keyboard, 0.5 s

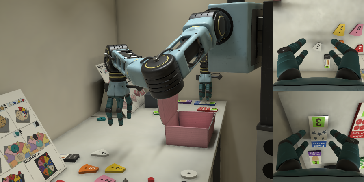R 371 420 1846, 0 100 -1, -36 0 -93, 62, tips 19 -40 131, 19 38 131, -19 37 131, -19 -38 131. L -70 321 1127, 0 100 0, -31 0 -95, 63, tips 19 40 131, 19 -40 131, -19 -40 131, -19 40 131. Base. Camera 1263, -1 20 98, 100 4 0

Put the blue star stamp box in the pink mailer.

R> a1 f19 s1 z8 thumb 0 -2 0 index 0 3 0 middle 0 4 0 ring 0 -3 0 L> s1
